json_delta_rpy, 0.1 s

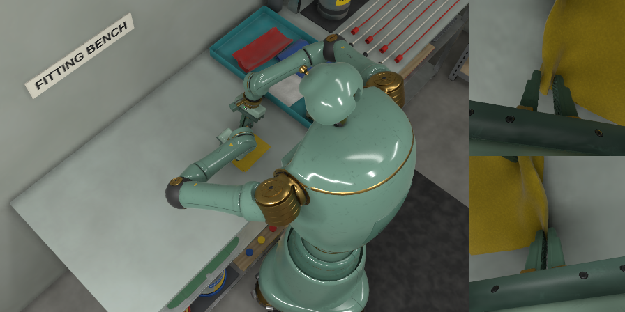R 501 -56 778, -2 30 -95, 100 7 0, 4. L 486 57 784, 48 -9 -87, -87 -2 -48, 19. Base. Camera -161 704 2330, 34 -36 -87, -72 -69 1

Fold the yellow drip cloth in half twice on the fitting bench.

{"right": {"grip": 0.06}, "left": {"position": {"x": 1.0, "y": 0.1, "z": 1.2}, "rotation": {"roll": 0.2, "pitch": 0.7, "yaw": 0.0}, "grip": 0.22}}
